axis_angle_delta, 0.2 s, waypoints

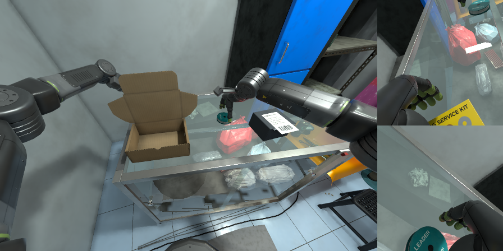R 681 -87 46, 0 0 -100, 97 26 0, 95, tips 15 -9 124, 21 100 126, 4 102 125, -12 103 122, -28 102 103. L 661 311 51, -17 -9 -98, -68 73 5, 72, tips 15 -3 124, 21 -90 125, 4 -90 125, -12 -91 122, -27 -93 108. Base. Head 8 32. Camera 187 14 424, 71 12 -69, 14 -99 -3

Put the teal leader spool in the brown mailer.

right position: 0.0 0.0 -0.6; rotation: 0.95 0.29 -0.09 0.2; gripper: 9.5; thumb: 0.0 0.0 0.1; index: 0.0 0.2 0.0; middle: 0.0 0.0 0.0; ring: 0.0 0.0 0.0; little: 0.0 0.0 0.0
left position: 0.1 0.1 -0.7; rotation: -0.67 -0.74 0.05 0.3; thumb: 0.0 0.0 0.0; index: 0.0 0.0 0.0; middle: 0.0 0.0 0.0; ring: 0.0 0.0 0.0; little: 0.0 0.0 0.0
base: 0.0 0.0 0.0
